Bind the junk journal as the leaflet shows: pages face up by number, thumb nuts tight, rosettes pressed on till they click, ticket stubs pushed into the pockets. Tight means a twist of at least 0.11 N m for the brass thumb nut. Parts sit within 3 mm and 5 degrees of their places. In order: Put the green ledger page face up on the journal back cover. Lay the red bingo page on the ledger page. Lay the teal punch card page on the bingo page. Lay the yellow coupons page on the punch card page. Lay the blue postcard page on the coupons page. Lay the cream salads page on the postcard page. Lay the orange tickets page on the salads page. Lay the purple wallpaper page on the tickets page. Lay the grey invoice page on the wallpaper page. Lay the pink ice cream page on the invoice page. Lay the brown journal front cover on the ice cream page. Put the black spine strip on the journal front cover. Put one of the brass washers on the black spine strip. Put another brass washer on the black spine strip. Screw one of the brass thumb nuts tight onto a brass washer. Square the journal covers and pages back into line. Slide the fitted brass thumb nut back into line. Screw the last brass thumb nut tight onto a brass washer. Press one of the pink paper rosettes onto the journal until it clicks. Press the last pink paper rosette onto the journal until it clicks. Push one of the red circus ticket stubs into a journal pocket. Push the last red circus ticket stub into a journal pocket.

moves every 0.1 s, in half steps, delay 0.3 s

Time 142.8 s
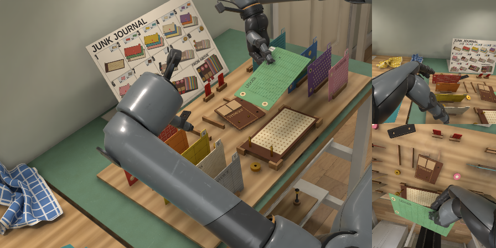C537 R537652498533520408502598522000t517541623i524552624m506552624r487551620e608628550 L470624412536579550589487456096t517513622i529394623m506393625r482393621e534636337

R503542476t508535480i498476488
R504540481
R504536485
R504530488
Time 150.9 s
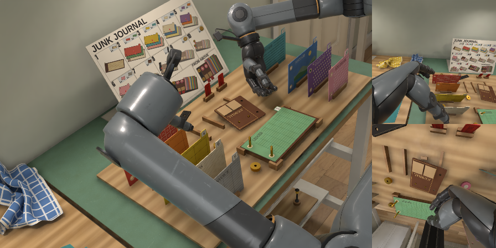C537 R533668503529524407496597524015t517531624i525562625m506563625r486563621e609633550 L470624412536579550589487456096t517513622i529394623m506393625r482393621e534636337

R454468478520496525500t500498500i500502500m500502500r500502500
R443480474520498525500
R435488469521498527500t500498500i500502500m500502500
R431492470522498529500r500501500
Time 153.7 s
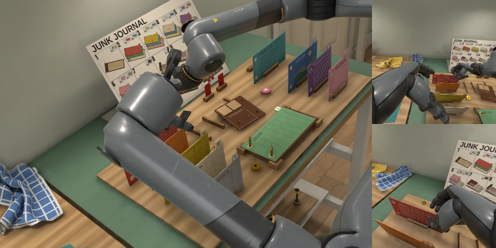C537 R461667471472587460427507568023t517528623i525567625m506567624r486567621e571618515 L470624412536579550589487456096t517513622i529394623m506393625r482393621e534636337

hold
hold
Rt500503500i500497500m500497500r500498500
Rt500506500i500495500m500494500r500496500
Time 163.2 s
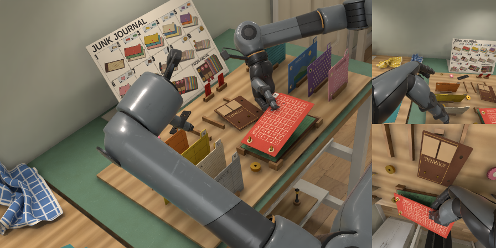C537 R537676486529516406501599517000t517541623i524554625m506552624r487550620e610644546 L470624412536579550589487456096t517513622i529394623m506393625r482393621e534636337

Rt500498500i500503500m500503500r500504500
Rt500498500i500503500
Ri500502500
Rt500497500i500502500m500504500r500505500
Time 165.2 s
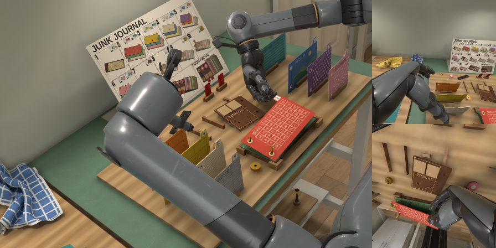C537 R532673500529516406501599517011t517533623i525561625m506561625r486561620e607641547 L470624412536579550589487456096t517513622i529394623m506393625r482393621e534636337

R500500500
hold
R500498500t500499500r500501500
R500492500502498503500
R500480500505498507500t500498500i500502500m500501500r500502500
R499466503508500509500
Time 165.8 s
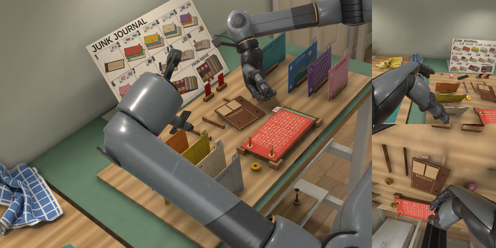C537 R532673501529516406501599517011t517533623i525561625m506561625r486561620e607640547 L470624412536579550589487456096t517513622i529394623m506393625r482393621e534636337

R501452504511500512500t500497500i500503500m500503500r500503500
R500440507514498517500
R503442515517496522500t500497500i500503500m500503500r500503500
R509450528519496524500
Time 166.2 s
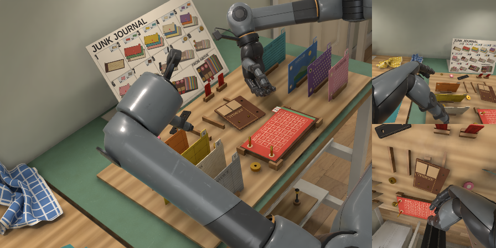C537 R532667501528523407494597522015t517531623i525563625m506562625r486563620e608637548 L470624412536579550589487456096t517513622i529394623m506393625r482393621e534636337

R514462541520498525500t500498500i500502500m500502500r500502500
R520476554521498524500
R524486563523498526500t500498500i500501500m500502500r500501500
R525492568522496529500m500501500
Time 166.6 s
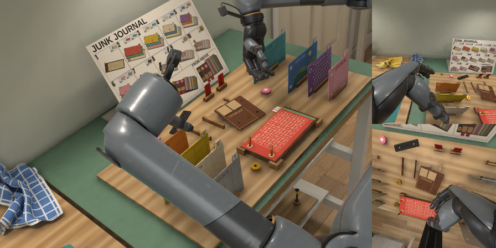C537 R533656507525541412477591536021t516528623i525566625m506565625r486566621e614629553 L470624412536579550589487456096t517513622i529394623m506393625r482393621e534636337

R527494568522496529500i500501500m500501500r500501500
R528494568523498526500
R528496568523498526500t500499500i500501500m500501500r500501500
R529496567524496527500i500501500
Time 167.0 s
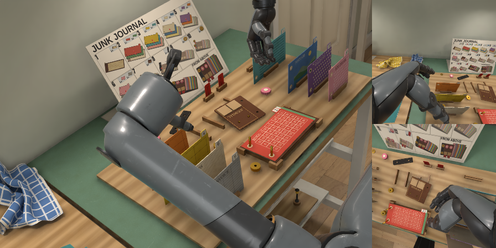C537 R538655522516559421458577549024t516527623i525567625m506567625r486567621e628624556 L470624412536579550589487456096t517513622i529394623m506393625r482393621e534636337

R529494567524496527500t500498500i500501500m500501500r500501500
R529494567522498529500i500501500
R530496569522498529500i500501500m500501500r500502500
R529496567523498526500i500501500
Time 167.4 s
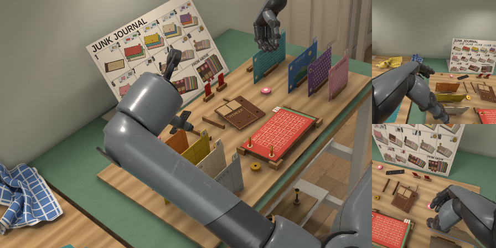C537 R544654537504574433444557560025t516526623i525568625m506568625r486568621e644620557 L470624412536579550589487456096t517513622i529394623m506393625r482393621e534636337

R529496567523498526500t500499500i500501500m500501500
R529496567522496529500i500501500m500501500
R530498565522496529500i500501500m500501500r500501500
R529502563521498527500
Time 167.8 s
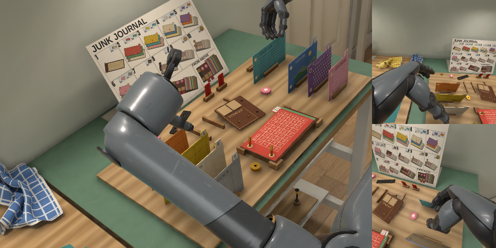C537 R550653553489584447433533567028t516525623i526569625m506569625r485570621e660613554 L470624412536579550589487456096t517513622i529394623m506393625r482393621e534636337

R523508555517498522500
R518516544514498517500
R510524529511500512500i500499500r500499500
R504532517506502508500
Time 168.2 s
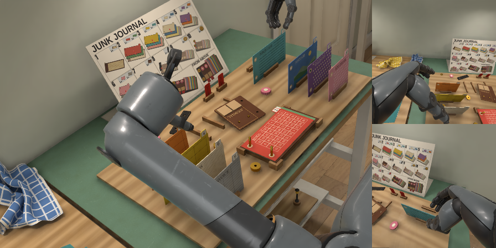C537 R555654567473587460427509568029t516524623i526570625m506570625r485571621e671600547 L471624412536579550589487456096t517513622i529394623m506393625r482393621e534636337

R498534504503500505500t501501500m500499500r500498500
R494536495t501507499i500496499m500497499
R490534490t501500500i500499500m500499500r500498500
R489532488t501507499i500495499m500497499
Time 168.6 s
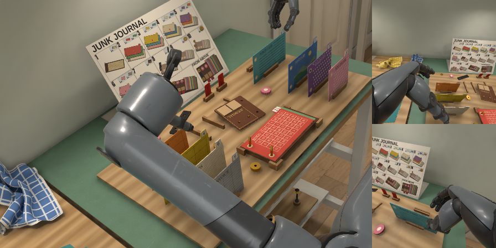C537 R556661571467588465426500568028t517524623i526569625m506569625r485569621e672599545 L470624412536579550589487456096t517513622i529394623m506393625r482393621e534636337

R492528488t500499500i500500501m500499500
R493522490t500505499i500498499m500498499r500499500
R495516493t499498501i500501500m500500501
R498510497t500503500i500497499m500499500
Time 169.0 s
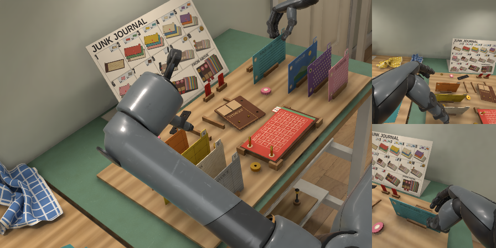C537 R554667569467588465426500568020t518529623i525565624m506567624r486568621e672605548 L470624412536579550589487456096t517513622i529394623m506393625r482393621e534636337

R499506498t501508498i500495499m500497499
Rt500498501i500501501m500501500
Rm500501500
Rt499497502i500501501m500499501r500498500
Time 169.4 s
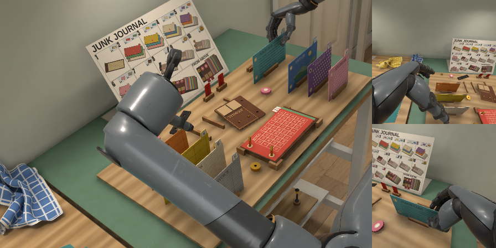C537 R553670568467588465426500568016t517532622i525563624m506566624r486567621e671607549 L470624412536579550589487456096t517513622i529394623m506393625r482393621e534636337

Rt500504500i500495500m500496500r500496500
Rt500506500m500496500r500496500
Rt500506500i500495500m500495500r500496500
Rt500504500i500495500m500496500r500496500
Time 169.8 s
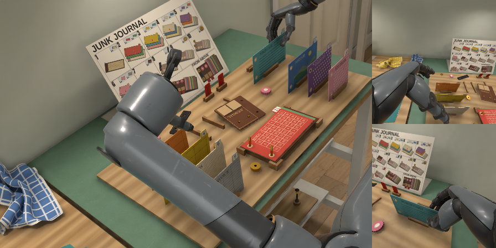C537 R553670568467588465426500568017t517530624i525564625m506564625r486565621e671607549 L470624412536579550589487456096t517513622i529394623m506393625r482393621e534636337

Rt500505500i500495500m500495500r500496500
Rt500505500i499495500m500495500r500496500
Rt500505500i499495500m500495500r500496500
Rt500505500i500495500m500495500r500496500
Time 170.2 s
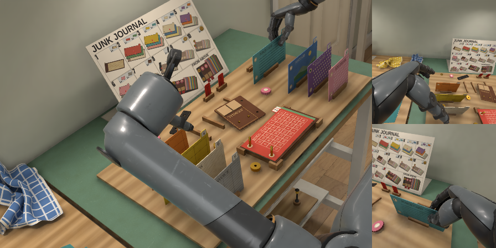C537 R553670568467588465426500568005t517536624i524557625m506559624r486560621e671607549 L470624412536579550589487456096t517513622i529394623m506393625r482393621e534636337

Rt500501499i500498499m500497500r500495500
Rt502516494i499491496m500497498r501492500
Rt504530485i499483492m500493496
Rt506540477i498478488m500490494r500494498
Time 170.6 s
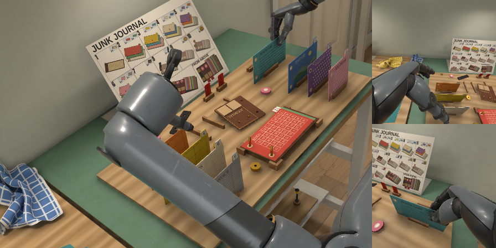C537 R553670568467588465426500568000t517539624i524554625m506554625r487555621e671607549 L470624412536579550589487456096t517513622i529394623m506393625r482393621e534636337

Rt506538478r501492496
R500496500i498477488r501491496
R500492500r501492496
R500486500
R499480498
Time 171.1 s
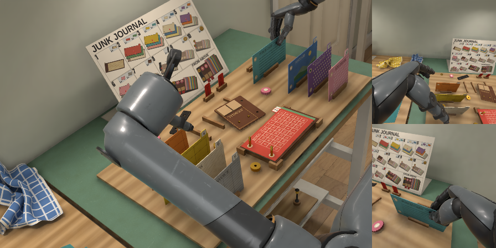C537 R553670568467588465426500568000t516541623i524553624m506553624r487553622e671608549 L470624412536579550589487456096t517513622i529394623m506393625r482393621e534636337

R499466498
R502454499
R502444499
R499440498
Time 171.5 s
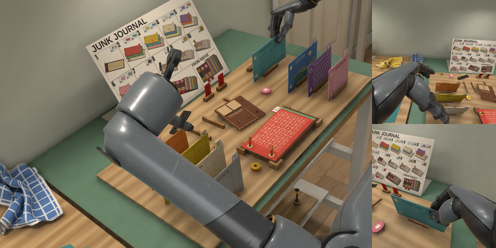C537 R553665568467588465426500568000t516542623i524553625m506553624r487552621e671605548 L470624412536579550589487456096t517513622i529394623m506393625r482393621e534636337

R497436499
R497434499498500497500
R494440495494502495500
R489448491490502490500
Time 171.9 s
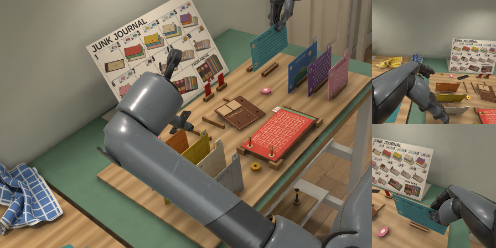C537 R553654567467588465426500568000t516542623i524553625m506553624r487551621e672598546 L470624412536579550589487456096t517513622i529394623m506393625r482393621e534636337

R484462487487502485500
R479472483485502481500
R474480476483502478500
R472486470481502476500
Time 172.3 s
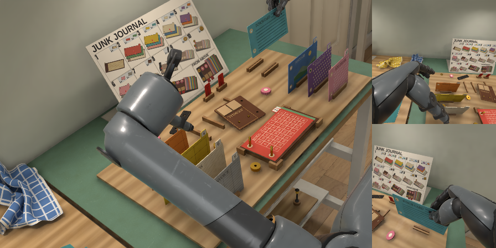C537 R551641565473587459428510569000t516542623i524553625m506553624r487551621e668605549 L471624412536579550589487456096t517513622i529394623m506393625r482393621e534636337

R475492464480502475500
R477498455480502475500t508537479m500492496r500494497
R480504446480502475500
R484510438481502472500
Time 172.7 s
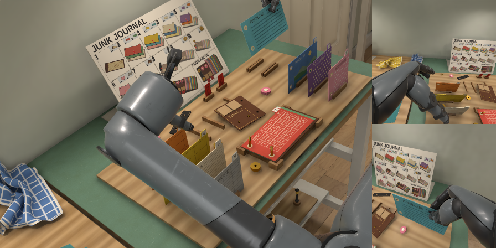C537 R546638560485585449432529567000t516542623i524553625m506553624r487551621e654613555 L470624412536579550589487456096t517513622i529394623m506393625r482393621e534636337

R486514430478504471500
R485518425478504471500
R485520425479502473500
R487520424477502474500
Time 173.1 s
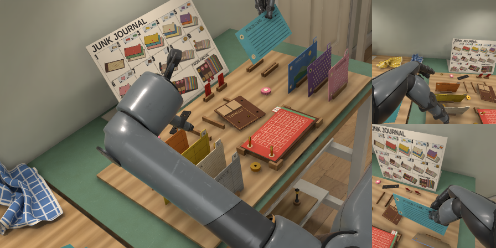C537 R543639547501577437441552562000t517542623i524554625m506553624r487551620e640617557 L470624412536579550589487456096t517513622i529394623m506393625r482393621e534636337

R487520424476502473500
R485518425478504471500
R485518425479504473500
R487518424477502474500
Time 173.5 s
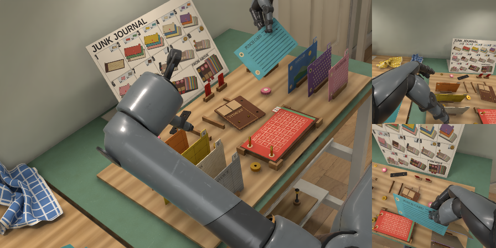C537 R540643530514564424456572553000t517542623i524554625m506553624r487551620e628621557 L470624412536579550589487456096t517513622i529394623m506393625r482393621e534636337

R488520423477502474500
R487522424479504473500
R488522426478504471500
R488522426477502474500
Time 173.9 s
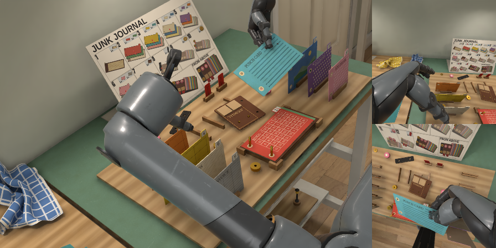C537 R537647511524544414476589539000t517542623i524554625m506553624r487551620e617626554 L470624412536579550589487456096t517513622i529394623m506393625r482393621e534636337

R491526434480502478500
R496530445485502481500
R501536458489502488500
R505540468492502491500
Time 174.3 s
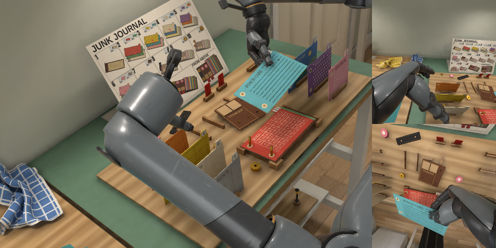C537 R535652495529525408495597524000t517542623i524554625m506553624r487551620e608633549 L470624412536579550589487456096t517513622i529394623m506393625r482393621e534636337

R507546478
R509548489
R508544494t507536479i498475487
R505536497
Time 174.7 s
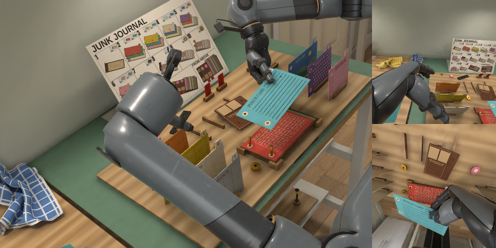C537 R536659487530517406502598518000t517542623i524554625m506553624r487551620e607639547 L470624412536579550589487456096t517513622i529394623m506393625r482393621e534636337

R502526496
R501516497
R500510500
R501506502
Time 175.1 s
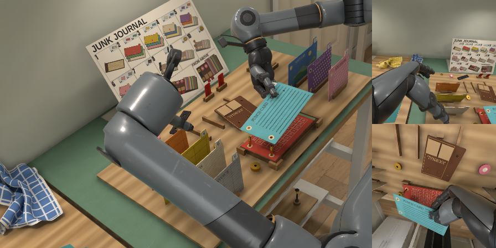C537 R537668486530517406502598518000t517542623i524554625m506553624r487551620e608642546 L470624412536579550589487456096t517513622i529394623m506393625r482393621e534636337

hold
hold
hold
R500502500
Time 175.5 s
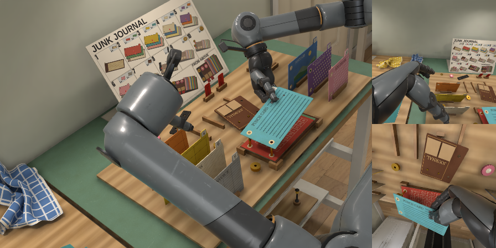C537 R537670486530517406502598518000t517542623i524554625m506553624r487551620e608643546 L470624412536579550589487456096t517513622i529394623m506393625r482393621e534636337

R500504500
R500508500499500498500
R500510500499502498500
R500508500
R500504500
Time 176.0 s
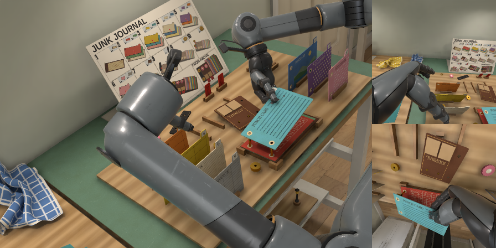C537 R537671486530517406503598518000t517542623i524554625m506553624r487551620e608643546 L470624412536579550589487456096t517513622i529394623m506393625r482393621e534636337

R500502500
hold
hold
hold
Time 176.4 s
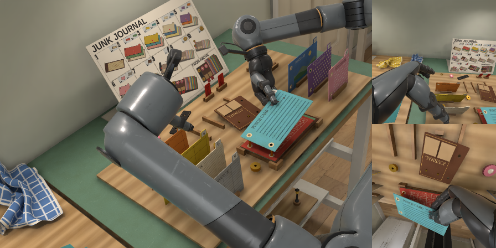C537 R537672486529516406503598518000t517542623i524554625m506553624r487551620e609644546 L470624412536579550589487456096t517513622i529394623m506393625r482393621e534636337

hold
R501500502497500499500
hold
R500502500
R502504499m500493497
R502506499
R500508500
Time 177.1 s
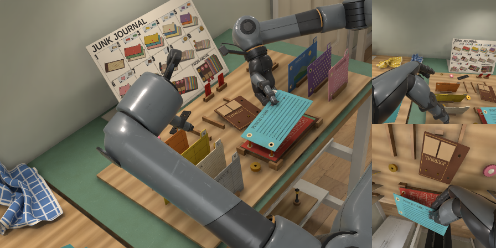C537 R537672486529515406503599517000t517542623i524554625m506553624r487551620e609644546 L470624412536579550589487456096t517513622i529394623m506393625r482393621e534636337

R500508500
R500508500
R500508500
R502508499
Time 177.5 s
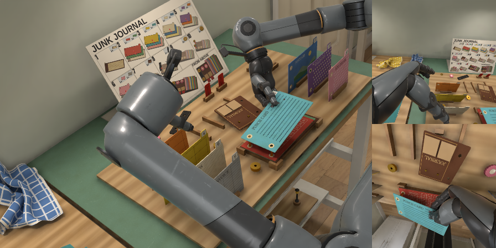C537 R537673486529515406503599517000t517542623i524554625m506553624r487551620e609645546 L470624412536579550589487456096t517513622i529394623m506393625r482393621e534636337

R502506499
R500506500
R500504500
hold
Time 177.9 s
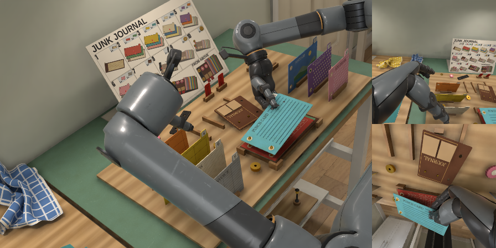C537 R537675486529515406503599517000t517542623i524554625m506553624r487551620e609645546 L470624412536579550589487456096t517513622i529394623m506393625r482393621e534636337

hold
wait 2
Rt505528486i498480490m500495497r500496498
Rt502510496i499493497m500498499r500498499
Rt500499500i500501500m500501500r500501500
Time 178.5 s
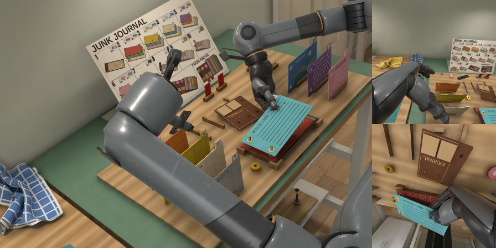C537 R537676486529515406503599517000t517542623i524554625m506553624r487551620e609646546 L470624412536579550589487456096t517513622i529394623m506393625r482393621e534636337

Rt500499500i500501500m500501500r500502500
Rt500499500i500502500m500502500r500503500
Rt500499500i500502500m500503500r500503500
Rt500498500i500503500m500503500r500503500
hold
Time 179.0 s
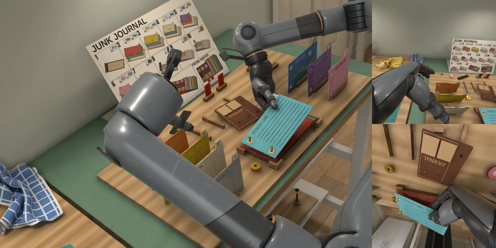C537 R537676486529515406503599517000t517539623i524556625m506554624r487552620e609645546 L470624412536579550589487456096t517513622i529394623m506393625r482393621e534636337

Rt500498500
R499500503t500497500i500502500m500502500r500504500
R499500506t500497500
R498498511t500497500m500503500r500504500
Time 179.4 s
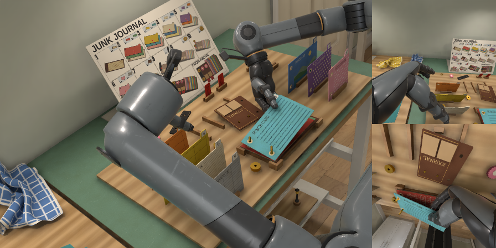C537 R537676486529515406503599517004t517537623i525559625m506557624r487556620e609645546 L470624412536579550589487456096t517513622i529394623m506393625r482393621e534636337

R495496518
R493496522t500498500
R493494525
R492494527
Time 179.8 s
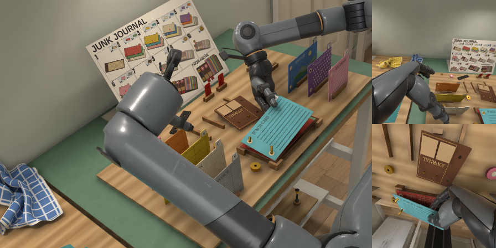C537 R537676488529515406503599517009t517534623i525560625m506560624r486560620e609645546 L470624412536579550589487456096t517513622i529394623m506393625r482393621e534636337

R492494527
R492496527
R491496526
R493496525
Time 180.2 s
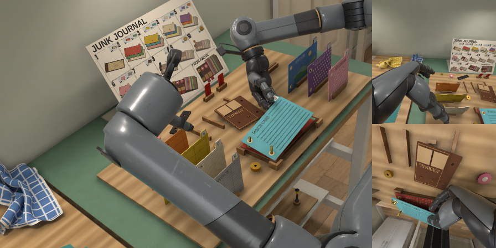C537 R535675493529515405503599517011t517533623i525560625m506561624r486561620e608643546 L470624412536579550589487456096t517513622i529394623m506393625r482393621e534636337

R493496522
R494496516
R497498509
hold
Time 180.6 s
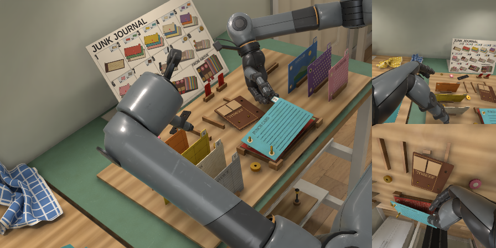C537 R533674499529515406503599517011t517533623i525560625m506561624r486560620e607642546 L470624412536579550589487456096t517513622i529394623m506393625r482393621e534636337

R500500500
hold
hold
R500494500501500502500i500501499r500501500
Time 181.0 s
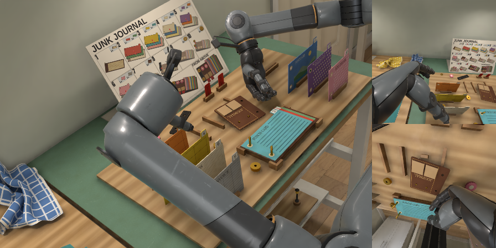C537 R532673501529515406503599517011t517533623i525560625m506561624r486560620e606642546 L470624412536579550589487456096t517513622i529394623m506393625r482393621e534636337

R500486500504500502500t500498500i500502499m500501500r500502500
R498472501507498507500i500502500
R498458501509498513500t500497500i500503500m500503500r500503500
R494446499513498515500
R492440496515498519500t500497500i500503500m500503500r500503500
R487444487519498524500
